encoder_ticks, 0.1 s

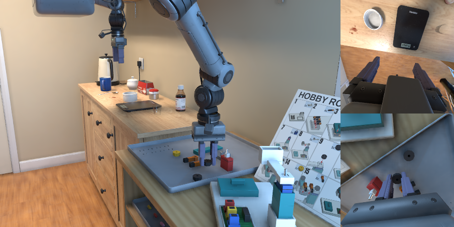R joints 47 63 -93 90 -47 -18 41, 349 -408 44, 1 0 -100, -94 34 -1, 25. L joints 5 91 -21 118 -75 -6 117, 319 473 283, 0 0 -100, 0 -100 0, 94. Torso joints 741. Base. Camera -132 -1178 441, 40 88 -26, 91 -42 0
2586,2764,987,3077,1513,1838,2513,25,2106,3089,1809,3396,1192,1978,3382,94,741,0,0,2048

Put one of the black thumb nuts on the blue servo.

2615,2832,1001,3114,1475,1870,2462,0,2106,3088,1809,3396,1191,1977,3383,94,741,0,0,2048
